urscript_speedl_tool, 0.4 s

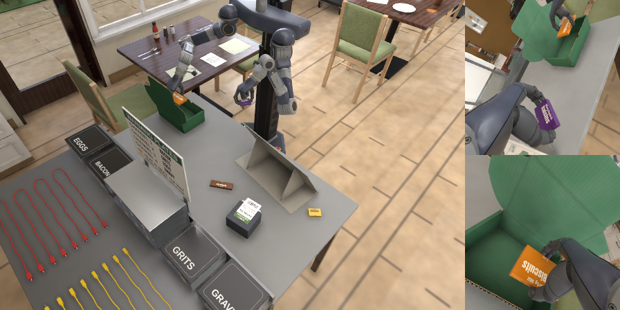R -332 1135 1470, 0 100 1, -69 1 -72, 64, tips 16 7 124, 23 86 126, 6 87 125, -10 43 56, -22 42 51. L 67 1045 1326, 4 98 -17, 97 0 23, 57, tips 16 -11 124, 23 -83 125, 7 -82 125, -10 -43 56, -22 -42 51. Base. Camera 2035, 0 75 67, 100 0 0

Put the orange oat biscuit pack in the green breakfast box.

speedl(in_tool([0.001, 0.034, 0.196, 0.00, 0.01, 0.03]), a=5) # right
rq_move(124) # right
set_thumb([-0.001, -0.003, 0.002]) # right
set_index([0.002, 0.004, 0.002]) # right
set_middle([0.000, -0.001, -0.002]) # right
set_ring([0.000, 0.000, 0.000]) # right
set_little([0.000, 0.000, 0.000]) # right
speedl(in_tool([0.000, 0.000, 0.000, 0.00, 0.00, 0.00]), a=5) # left
rq_move(144) # left
set_thumb([0.000, 0.000, 0.000]) # left
set_index([0.000, 0.000, 0.000]) # left
set_middle([0.000, 0.000, 0.000]) # left
set_ring([0.000, 0.000, 0.000]) # left
set_little([0.000, 0.000, 0.000]) # left
set_base([0.000, 0.000, 0.000])
